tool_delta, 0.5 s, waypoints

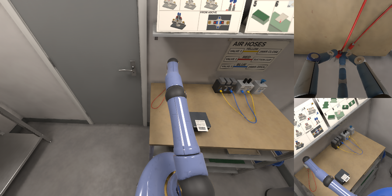R 208 623 761, 14 94 32, -81 -8 59, 7, tips 0 -24 146, 5 1 148, -6 2 147. Base. Camera 695, 0 73 68, 100 0 0

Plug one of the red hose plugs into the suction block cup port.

R514401464494500478508t500514494i478489484m521490485 B500500500
